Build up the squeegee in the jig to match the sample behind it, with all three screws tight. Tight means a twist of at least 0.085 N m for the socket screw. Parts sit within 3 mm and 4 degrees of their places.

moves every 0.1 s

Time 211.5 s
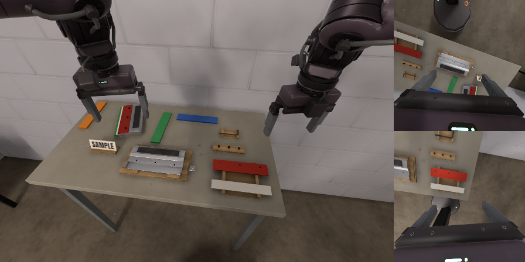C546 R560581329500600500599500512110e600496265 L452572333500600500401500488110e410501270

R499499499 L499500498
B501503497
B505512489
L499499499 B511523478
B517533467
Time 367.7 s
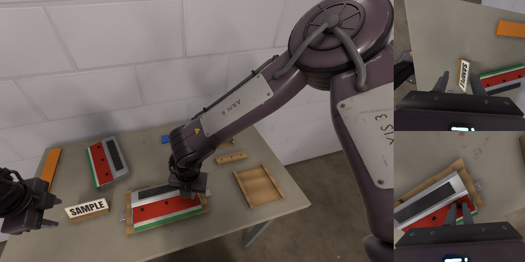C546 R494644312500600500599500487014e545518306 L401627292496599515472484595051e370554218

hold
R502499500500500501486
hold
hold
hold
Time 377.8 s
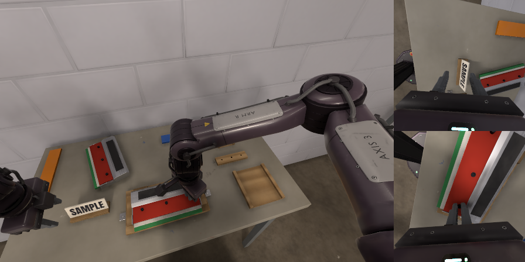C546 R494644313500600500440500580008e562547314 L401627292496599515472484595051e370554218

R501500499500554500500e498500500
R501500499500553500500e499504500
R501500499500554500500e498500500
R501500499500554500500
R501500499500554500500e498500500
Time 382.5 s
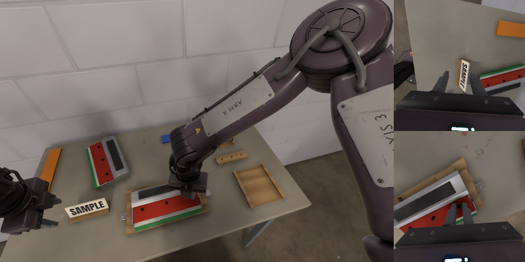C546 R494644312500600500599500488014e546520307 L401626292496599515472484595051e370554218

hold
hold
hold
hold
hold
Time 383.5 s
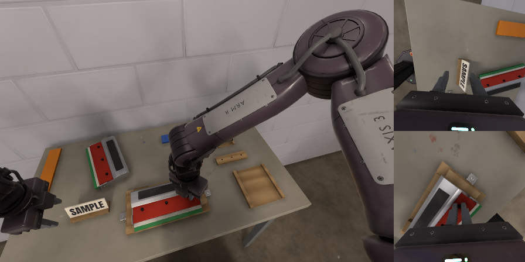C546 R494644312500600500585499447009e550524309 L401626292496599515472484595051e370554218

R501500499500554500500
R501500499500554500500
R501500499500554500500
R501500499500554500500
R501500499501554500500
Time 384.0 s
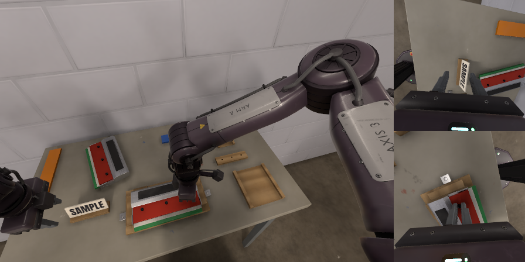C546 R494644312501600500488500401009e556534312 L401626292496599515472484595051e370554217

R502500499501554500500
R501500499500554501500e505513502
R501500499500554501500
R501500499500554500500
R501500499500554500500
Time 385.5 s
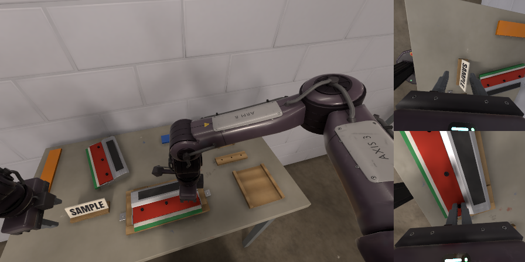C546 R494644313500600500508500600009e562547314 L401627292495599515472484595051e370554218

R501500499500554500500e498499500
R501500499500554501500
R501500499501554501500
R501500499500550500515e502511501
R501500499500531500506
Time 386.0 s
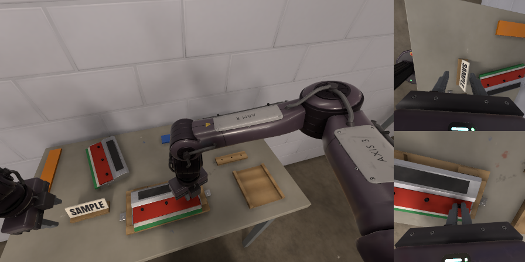C546 R494644312500600500588500547009e563551314 L401627292495599515472484595051e370554218

R501500499500511500500
hold
hold
hold
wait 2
R501499499500477500500
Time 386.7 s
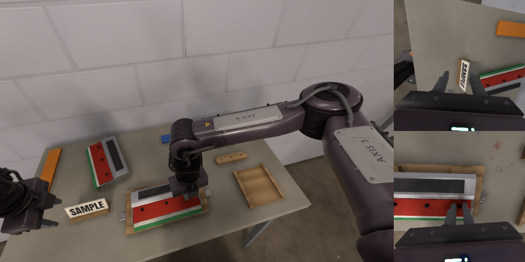C546 R494644312500600500593500538015e563551314 L401627292496599515472484595051e370554218

R501499499500454500500
R501499499500447500500e494487500
R501500499500446500500
R501500499500446501500e493485499
R501499499500446501500
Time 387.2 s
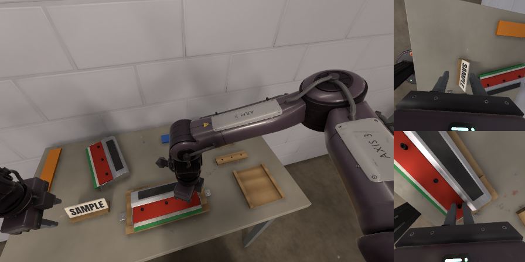C546 R494644312500600500522500598015e561544314 L401626292496599515472484595051e370554218

R501499500500446500500
R501499499500446500500
R501499499501446500500e491485498
R501500499500446500500
R501499499500446500500
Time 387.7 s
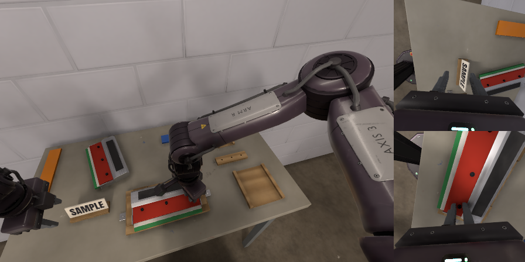C546 R494644312501600500428500569015e557537313 L401627292495599515472484595051e370554218

R501499499500446501500e490484496
R501499499500446501500
R501499499500446500500
R501499499500446500500
R501500499500446500500e488485495
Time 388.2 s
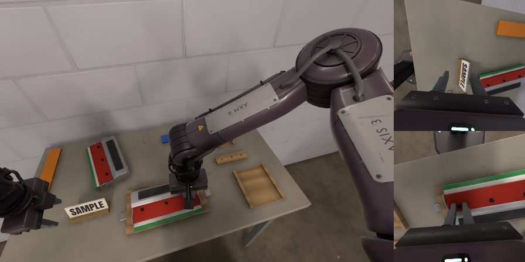C546 R494644312500600500401500483015e552528311 L401627292495599515472484595051e370554218

R501500500500446500500
R501499500500446501500e492490496
R501499499500446501500e495494497
R502499499500446500500e499500500
R502499499500446500500e499501500
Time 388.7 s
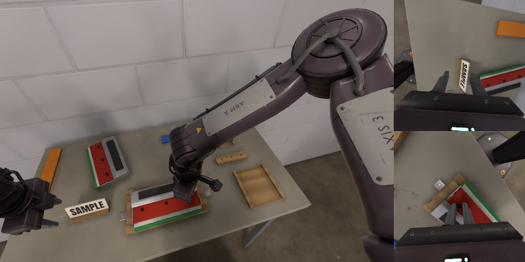C546 R494645312500600500474500404015e549524309 L401627292496599515472484595051e370554218

R501500499500446500500e499501500
R501500499500446500500e499503501
R501499499500446500500e498500500
R501499499500446501500e499500500
R501500498500446500500
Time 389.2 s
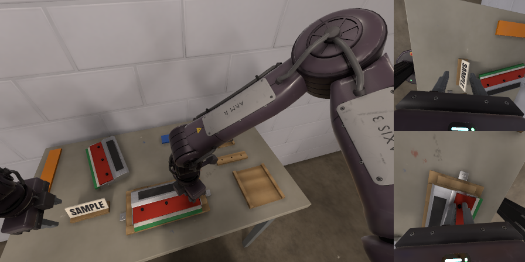C546 R494644312500600500562500421015e549523309 L401627292496599515472484595051e370554218

R501499499500447500500
R501499499500450500500
R501499499500469500500
R501499499500489500500
hold
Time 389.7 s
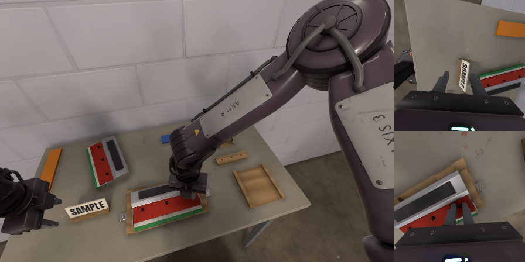C546 R494645312500600500599500488015e544519306 L401627292496599515472484595051e370554218

R501500500500500500486
hold
hold
hold
hold
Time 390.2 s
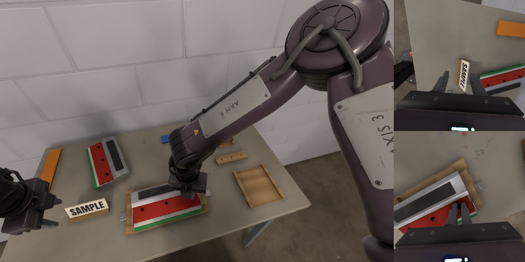C546 R494645312501600500599499489008e544519306 L401627292496599515472484595051e370554218

hold
R501499499500504501500
R501499499500523501500
R501499499500543500500
R501499499500553500500
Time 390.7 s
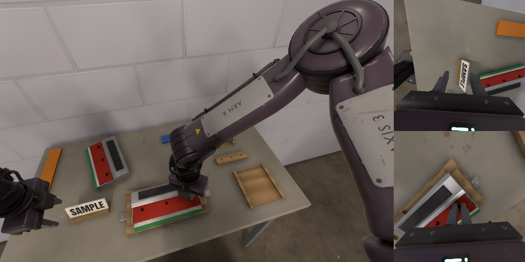C546 R494645312500600500594500465008e547521308 L401627292496599515472484595051e370554218

R501499499500554500500
R501499499500554500500
R501499499500554501500
R501499499500554501500
R501499499500554500500
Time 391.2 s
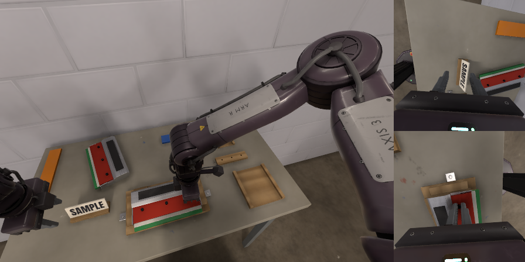C546 R494645312500600500508500400008e554531312 L401627292496599515472484595051e370554217

R501499499500554500500
R501499499500554500500e505514503
R501499499500554500500
R501499499500554500500
R501499499500554500500
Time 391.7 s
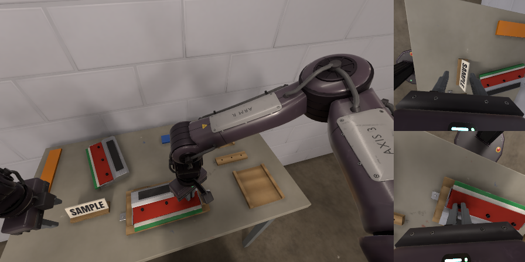C546 R494645312500600500419500442008e559539313 L401627292496599515472484595051e370554217

R501499499500554500500
R501499499500554500500e503512501
R501499499500554500500
R501499499500554500500
R501499499500554500500e501511500
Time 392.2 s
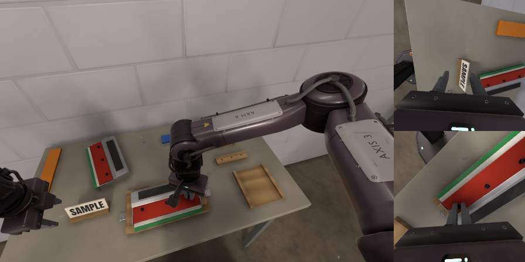C546 R494645312500600500408500540008e562547314 L401627292496599515472484595051e370554217

R501499499500554500500e498500500 Le500498502
R501499498500554500500
R501500498500553500500e497498500
R501499499500553500500
R501499499500554500500e499501500
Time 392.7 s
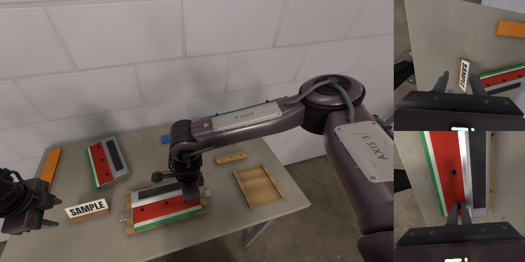C546 R494645312500600500487500599008e562548314 L401627292495599515472484595051e370554217

R501499499500555500500e498499500
R501499499500554500500e498499500
R501499498500554500500e498499500
R501499498500554500500
R501500498500550500515e501508500
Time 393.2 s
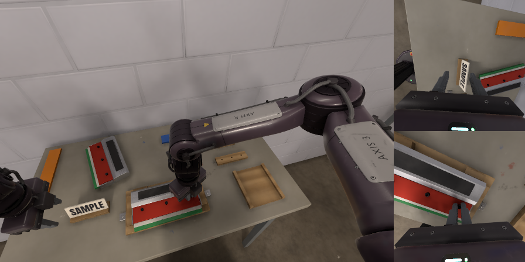C546 R494645312500600500579500562008e562549314 L401627292496599515472484595051e370554217

R501499499500531500506
hold
hold
R501499499500500501500
hold
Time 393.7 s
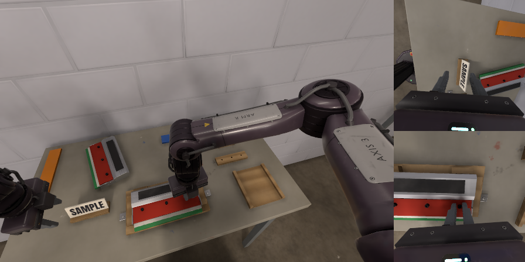C546 R494645312500600500592500538014e563550314 L401627292496599515472484595051e370554217

R502500499500500500500
hold
hold
hold
R501499499500478500500
R501499499500456500500
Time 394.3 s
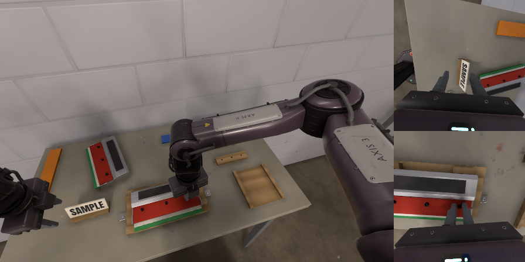C546 R494645312500600500587500550014e562549314 L401627292496599515472484595051e370554218

R501499499500449500500e494487500
R501500499500449500500
R501500499500449500500
R501499499500449500500e494486499
R501499499500448501500
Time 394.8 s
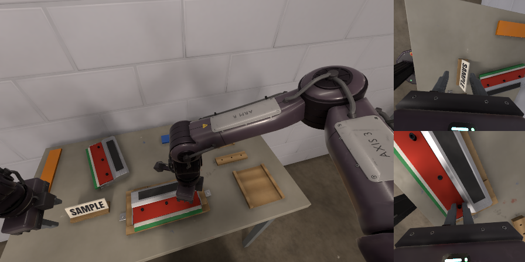C546 R494645312501600500507500600014e559542314 L401627292495599515472484595051e370554218

R501499499500448501500e493485498
R501499499501449500500
R501499500501449500500
R501500499500449500500e491486497
R501500499500449500500
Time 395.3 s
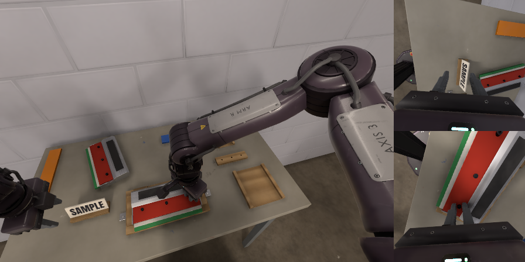C546 R494645312500600500421500561014e556534312 L401627292495599515472484595051e370554218

R501499499500448500500
R501499499500448500500e490485496
R501499499500449500500
R501499499500449500500
R501499500500449501500e489486494
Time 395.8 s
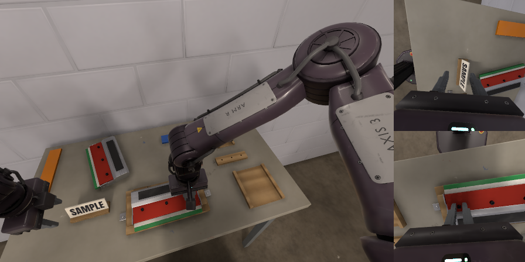C546 R494645312501600500403501478014e550527310 L401627292496599515472484595051e370554218

R501499500500448501500e494492496
R502499499500448500500e497499499
R502500498500449500500e500503501
R501500499500449500500e500502501
R501500499500449500500e498500500
